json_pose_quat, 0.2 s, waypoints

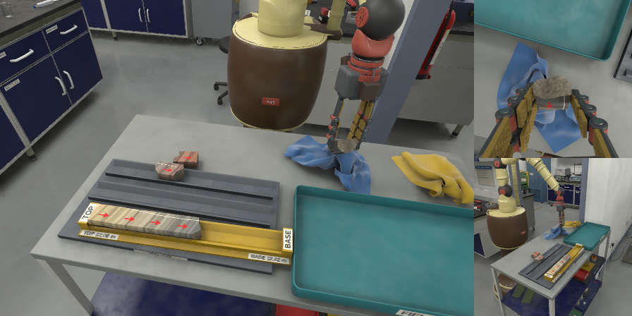R 511 191 145, 7 1 -100, 30 -95 1, 46. Base. Camera 1110 5 583, -74 -9 -67, -15 99 3
{"arm": {"position": [0.511, 0.191, 0.145], "rotation": [0.002, -0.988, -0.152, -0.037], "gripper": 0.046}, "base": [0.000, 0.000, 0.000]}

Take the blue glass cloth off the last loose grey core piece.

{"arm": {"position": [0.518, 0.201, 0.153], "rotation": [0.014, -0.955, -0.292, -0.058], "gripper": 0.037}}
